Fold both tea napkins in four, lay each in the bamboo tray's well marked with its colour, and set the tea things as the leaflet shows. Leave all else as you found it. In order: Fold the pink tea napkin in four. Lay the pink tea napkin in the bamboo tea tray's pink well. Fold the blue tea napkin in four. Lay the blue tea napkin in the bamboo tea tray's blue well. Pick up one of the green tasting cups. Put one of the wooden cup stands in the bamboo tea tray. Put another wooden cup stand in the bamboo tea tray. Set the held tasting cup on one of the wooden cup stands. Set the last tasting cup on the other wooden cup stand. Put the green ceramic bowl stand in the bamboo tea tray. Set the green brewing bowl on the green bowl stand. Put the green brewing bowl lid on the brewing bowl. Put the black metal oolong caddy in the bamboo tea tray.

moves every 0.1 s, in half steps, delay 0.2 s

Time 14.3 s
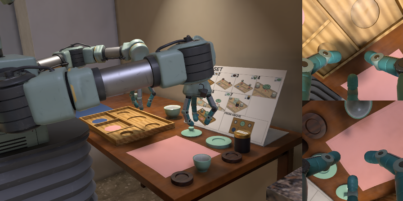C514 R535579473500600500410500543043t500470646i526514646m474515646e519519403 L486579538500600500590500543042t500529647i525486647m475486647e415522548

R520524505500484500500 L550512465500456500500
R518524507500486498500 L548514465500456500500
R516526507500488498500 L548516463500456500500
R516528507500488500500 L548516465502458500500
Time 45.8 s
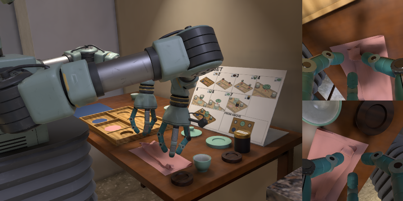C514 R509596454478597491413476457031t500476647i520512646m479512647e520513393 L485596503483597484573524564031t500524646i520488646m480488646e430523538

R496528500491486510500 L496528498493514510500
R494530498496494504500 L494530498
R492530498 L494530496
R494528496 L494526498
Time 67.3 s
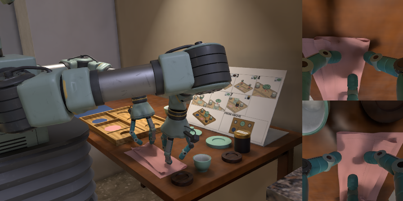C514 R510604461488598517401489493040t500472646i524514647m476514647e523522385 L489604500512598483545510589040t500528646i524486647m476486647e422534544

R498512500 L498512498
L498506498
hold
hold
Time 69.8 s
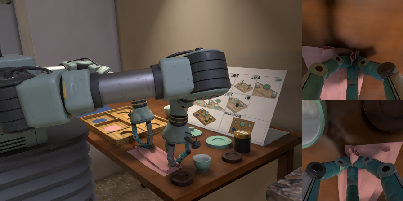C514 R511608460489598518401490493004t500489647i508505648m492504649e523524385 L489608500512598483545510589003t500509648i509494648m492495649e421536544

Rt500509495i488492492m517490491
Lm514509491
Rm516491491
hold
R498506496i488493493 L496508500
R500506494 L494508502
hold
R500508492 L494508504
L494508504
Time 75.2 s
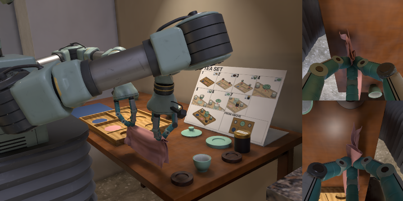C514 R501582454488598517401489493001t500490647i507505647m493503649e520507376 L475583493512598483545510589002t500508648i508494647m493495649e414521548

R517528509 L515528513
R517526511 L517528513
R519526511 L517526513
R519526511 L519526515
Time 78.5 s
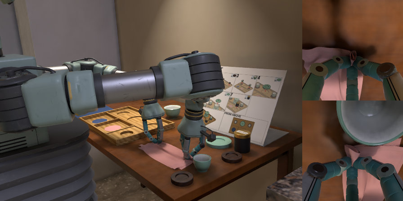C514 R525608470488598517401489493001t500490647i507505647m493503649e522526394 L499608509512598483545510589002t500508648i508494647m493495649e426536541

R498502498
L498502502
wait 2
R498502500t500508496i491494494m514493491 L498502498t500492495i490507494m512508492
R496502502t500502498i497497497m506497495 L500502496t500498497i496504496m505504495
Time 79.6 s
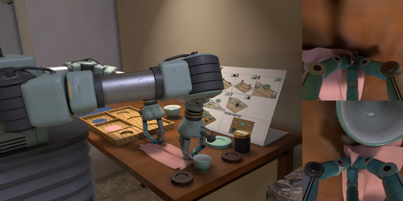C514 R525609470488598517401489493006t500488646i509506646m491505647e522527394 L499609509512598483545510589006t500511646i509494646m491494647e426537541

Rt500496501i504502501 Li504499501
Rt500490501i509505501m495503501
R496500502t500488501i511506501 L500500496t500503501i503499501m499500500
R494500504t500488501 L502500494t500505501i505497501m496498500
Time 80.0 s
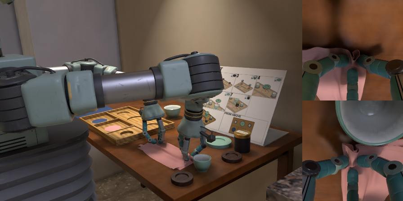C514 R524608470488598517401490493016t500484646i514508646m486508646e522527394 L499609509512598483545510589015t500516646i513492646m486492646e426537541

R494500504t500491501i508504501m497501500 Lt500506501i506497501m494497500
Lt500506501i506496501
Rt500501500i498499499m504497498 Lt500506501i506496501
Rt500507498i492495497m509495496
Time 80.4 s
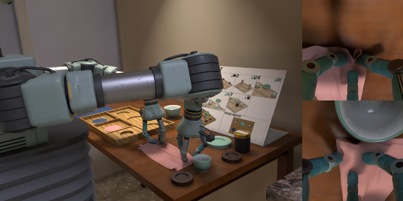C514 R524608471489598517401490493033t500474646i522513646m481511647e522527394 L499609508512598483545510589022t500519646i516491646m482490646e427537540

Rt500509498i489494497m511494496 Lt500505501i505497501
Ri492496497m507496497 Lt500504502i504498502
R496498502t500502500i497499499m502499499 L498500498t500512501i511494501m494496500
R496496504t500496501i504502501m495503501 L498500494t500513501i512494501
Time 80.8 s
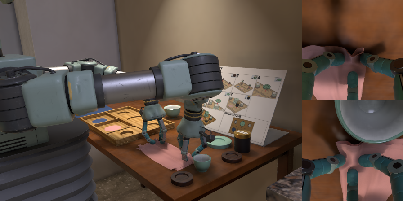C514 R524609471488598517401490493017t500480644i515509644m489506643e522527395 L500608508512598483545510589028t500522646i519489646m480489646e427537540

R494496506t500491502i510505503m487507503 L500500494t500513501i512494501
Rt500490502i512506503m485509503 Lt500509501i509495501
Rt500491502i509505503m488507503 Lt500507501
Rt500492502 Lt500497500i497502500m505503499
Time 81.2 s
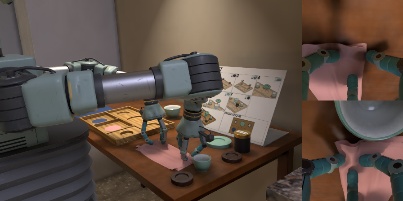C514 R524608471488598517401490493026t500477645i519511645m483510645e521527395 L500608507512598483545510589046t500532646i527484646m475485646e427537540

Rt500493502i503502501 Lt500491498i490506498m509505497
Ri503502501 Lt500490498i489507497m510506497
Rt500495501i503502501 Lt500492498i491505497
Ri503502501 Lt500498500i498502500m501501500
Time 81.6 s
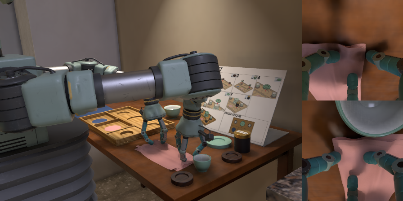C514 R523608472489598517401490493041t500471646i524514646m474515647e521527395 L500608508512598483545510589037t500529645i524486645m480488645e427537540

Lt500501501i502499502m497498502
Ri504503501 Lt500503502i504498503
R498496498t500496502 L498490498m497498502
R498488498 L498480498t500502501
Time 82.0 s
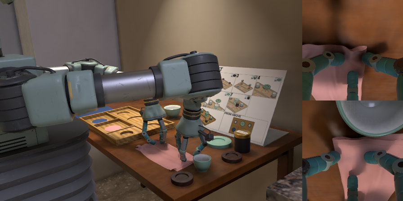C514 R523608472489598517401490493043t500470646i525514646m474515647e521527395 L500609507512598483545510589029t500525645i520489645m482490645e427537540

R500476498498498498500 L496470496504502498500t500500501
R500468500498496496500t500499500i500499500 L494464496508506496500t500502501i504498501m494497501
R498472500t500503499i498499500 L492472494508506496500t500503500i504498500
R496484500500496498500t500504499 L494482498i503498500
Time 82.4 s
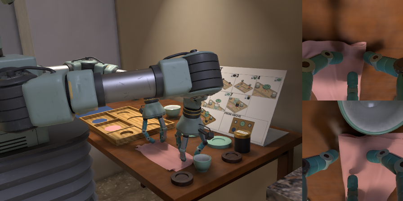C514 R524606472489598517401490492048t500466648i528516647m474515647e521526395 L500606507512598484546509589034t500527646i522487646m480489646e427536540

Ri498499500 Lt500501500
R500496500 Lm499499500
hold
hold
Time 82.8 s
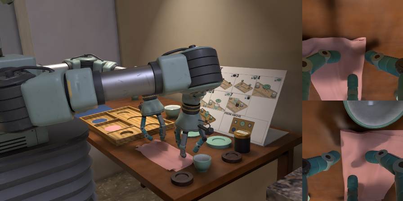C514 R524604472490598516401491490044t500470647i526515647m474515647e521523395 L499603507513598486548506588042t500530646i525485646m475486647e427533541

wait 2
L498496498
R498496500 Le504494496
hold
L498496498
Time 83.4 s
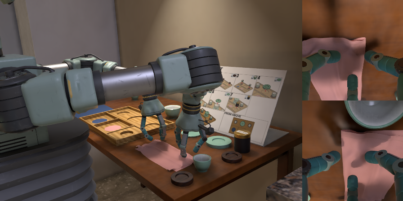C514 R524604472490598516401491490043t500470647i525515647m474515647e521523395 L499603507513598486548506588043t500529647i525485646m475485647e427533541

R496498498
hold
hold
R504486506498492496500t500496500i504502500m496502500 L487486489508508494500t500505500i504498500m496498500
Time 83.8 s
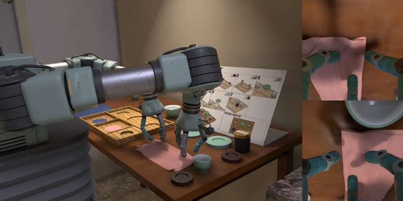C514 R524604472490598516401491490043t500470647i525515647m474515647e521523396 L499603507513598486548506588043t500529647i525485646m475485647e427532540

R507476514497482490500 L477476477517514491500
R513468523495474486500 L466468464523520489500
R511468525493472484500 L462468458523520489500t500501500
R509476525493474484500 L463472456523520487500
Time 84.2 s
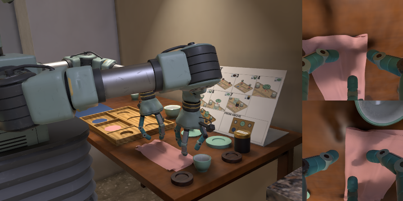C514 R525602473492599515401494484050t500467647i528516647m471516647e521522397 L498601505515598491552500586050t500533647i528484647m472484647e427530541

R503482524493474486500 L468480458523520487500
R497490522495478490500 L476488461523520489500
R491494523494480494500 L486492463520520493500
R489498523494482496500 L494496464518518495500
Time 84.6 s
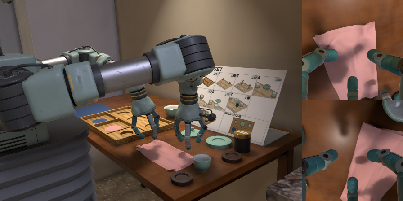C514 R526598477499599510405502469052t500466647i529517647m471517647e519518404 L492597498522598502561484578051t500534647i529483647m471483647e426524541

R484500525494482496500 L502498462516516497500
R482502529494484496500 L507502458516516497500
R480504531494484496500 L511504457516516497500
R476506533494484498500 L513506451516518497500
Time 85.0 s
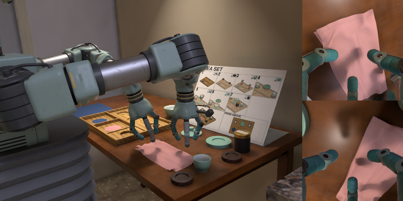C514 R525598482500600507409503459052t500466647i529517647m470517647e516517410 L492596492525596510568475569051t500534647i529483647m471483647e431520537

R474508534496484498500 L517508449516518495500
R474510534496486498500 L519510451516516497500
R476510531496486498500 L519510457514512497500
R482508525496490498500 L516510465510510499500
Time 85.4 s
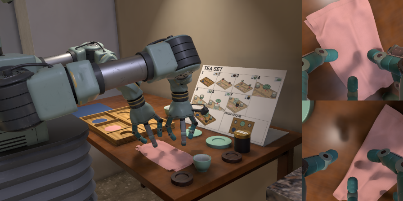C514 R521599487501600504413503450052t500466647i529517647m470517647e513518418 L495598485529594517574467559051t500534647i529483647m471483647e438519530

R485506519498492498500 L514508475506508496500
L507504484504506498500
L502500492
hold
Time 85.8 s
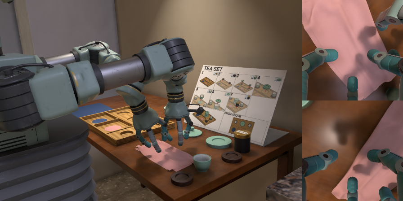C514 R518601492502600502416503445052t500466647i529517647m470517647e510519424 L498600479531593521577463552051t500534647i529483647m471483647e444519522

hold
R498498500
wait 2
R498502498 L498502500
R498508498 L498508500
R498514498 L498516500
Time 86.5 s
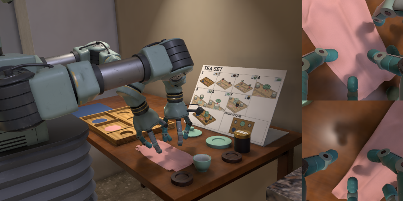C514 R518602492503600502417503445052t500466647i529517647m470517647e510519424 L498600479531593521577462551051t500534647i529483647m471483647e445519521

R498520498 L498520498
R498522498 L498522498
R498524498 L498522498
R498522498 L498520500
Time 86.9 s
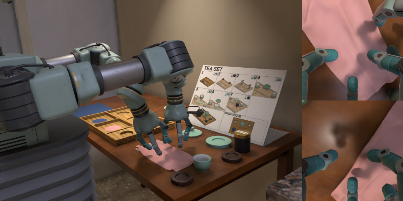C514 R518604492503600502417503445052t500466647i529517647m470517647e510521425 L498603479531593521577462551051t500534647i529483647m471483647e445521521

R498518498 L498518500
R498514498 L498512500
R498510498 L498508498
L498504498
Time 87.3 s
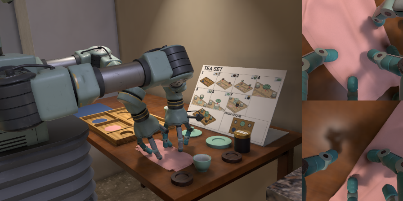C514 R518608492503600502417503445052t500466647i529517647m471517647e510524425 L498606479531593521577462551051t500534647i529483647m471483647e446524521

hold
Li500499500m499499500
Lm499498500
hold
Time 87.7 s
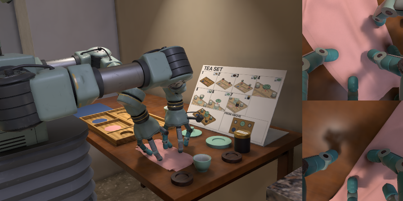C514 R518609492503600502417503445052t500466647i529517646m471517647e510524425 L498607478531593521577462551051t500534647i529484646m471484646e446525521

Rm500501500 Li500498501
Rt500506499i496498500m504498500 Lt500495500i496501501m503501501
R498506498 L498502500
Rt500506499m504498500 Lt500495500i496501500m504501500
Rt500505500i496498500m504498500 Lt500495500i495502500m504502500
Rm504498500 Lt500495500i495502500m504502500
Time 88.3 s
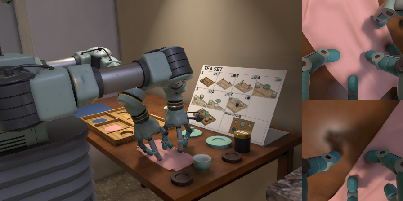C514 R518609492503600502417503445045t500471646i527515646m473515646e510524425 L498607478531593521577462551044t500530647i527486647m473485647e446525521

Rt500504500i497498500 Lt500495500m504501500
Rt500504500i497498500m503498500 Lt500495500i495501500m504501500
R498504498t500504500i497499501m503498501 Lt500495500i495502500m504501500
Rt500504500i497499501m503499501 Lt500495500m504502500
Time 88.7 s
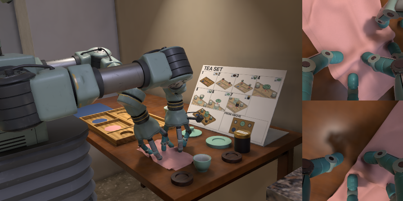C514 R518609492503600502417503445036t500476646i524514646m477513646e510525425 L498608478531593521577462551033t500524647i522488646m478488646e446525521

Rt500504500i497499501m503499501 Lt500495500i496502500
Rt500504500i497498500m504498500 Lt500495500i496502500m503502501
Rt500504500i497498500m504498500 Lt500495500i496502500m503502501
Rt500504500i497498500m504498500 Lt500495500i496502500m504502500
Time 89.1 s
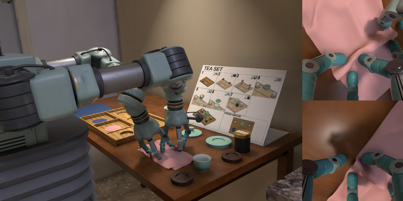C514 R518609492502600502417503445028t500481646i521512646m480511646e510524425 L498608478531593521577462551023t500518647i517491646m482490646e446525521

Rt500504501i497499501m503498501 Lt500495500i496502500m505502500
Rt500504500i497499501m503498501 L498498500t500495500i496502500m505502500
Rt500505500i497499501m503498501 Lt500495500i496502500m504502500
Rt500506500i497498501m504498501 Lt500495500i496502500m505503500
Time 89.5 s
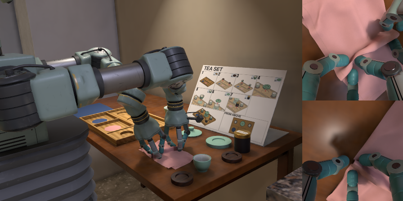C514 R518609492503600502417503445018t500486647i517510646m485508646e510525425 L498608478531593521577462551012t500512647i513493647m486492647e446525521

Rt500505500i497498500m504498500 Lt500495500i495502500m505503500
Rt500505500i497498500m504498500 Lt500494500i495503500m505503500
Rt500505500i496498500m504498500 Lt500493499i494503499m505503499
Rt500505500 Lt500495498i497502498m506503499
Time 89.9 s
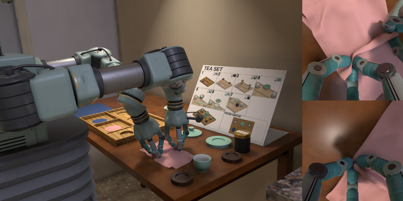C514 R518609492503600502417503445007t500492647i513507646m490506646e510524425 L498608479531593521577462551004t500507648i510494648m491495647e446525521

Rt500506500i497498501m504498501 Lt500497498i497502498m507503499
Ri496497500m504497500 Lm507503499
R498506496t500504498i498498499m502498499 L498500498t500496498
Rt500509495i492495496m508495495 Lt500492496i491505495m507504495
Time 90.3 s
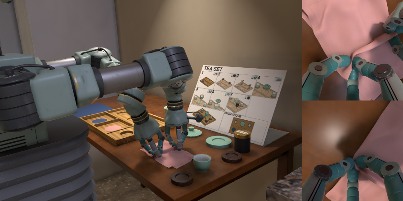C514 R518608492503600502417504445003t500495649i512507647m492506648e510524425 L498608479531593521577462551002t500506648i511494648m493497648e446525521

R496506496t500513494i488493494m512493493 L496500498t500489495i487507493m511506492
R496506496t500513494i488492494m512492493 Lt500488494i485508492m512506491
Lm512506492
R494506494 Li485507492
hold
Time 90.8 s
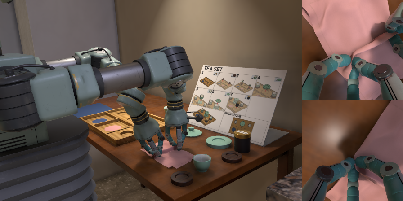C514 R518608492503600502417504445002t500496649i511508647m492505647e510524425 L498608478531593521577462551000t500505648i511495648m494498647e446525521

L498500498
hold
R494506494 L496502498
hold
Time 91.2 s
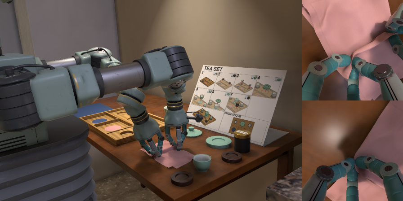C514 R518608492503600503417504445000t500496649i510508647m493503647e510524425 L498608478531593521577462551000t500505648i511495648m494498647e446525521

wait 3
R494506496 L496502498
hold
hold
R494506496 L496502498
hold
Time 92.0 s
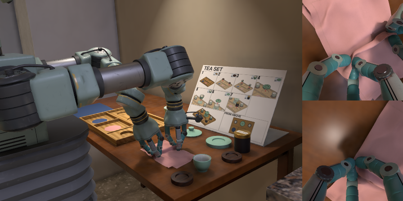C514 R518608492503600503417504445000t500496649i510508647m493503647e510524425 L497608478531593521577462551000t500506648i511495648m494498647e446525521

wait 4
R494500496 L498496498
R494492496 L498490498
R496482498 L498480498
R496472498 L498472500
R496466498 L498466500
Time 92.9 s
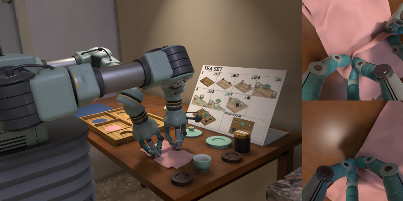C514 R517608491503600502417503445000t500496648i510508647m494503647e510524424 L497608478531593521577463551000t500505648i511494648m494498647e446525521

R496464498 L498464500
R498464498 L498464498
R498466498 L498466500e496474500
R498468498 L498468500
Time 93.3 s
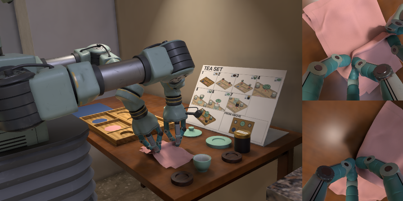C514 R517603491503600502417503445000t500497648i510508647m494502646e510520424 L497602478531593521577462551000t500505648i511494648m494498647e446522521

R498472498 L498472500
R498478498 L498476498
R498482500 L498482498
hold
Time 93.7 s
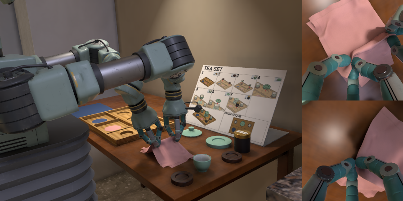C514 R517598491503600502417503445000t500497648i510508647m494502646e510517423 L497598478531593521577462551000t500505648i511494648m494498647e445517521

hold
L498496500
hold
hold
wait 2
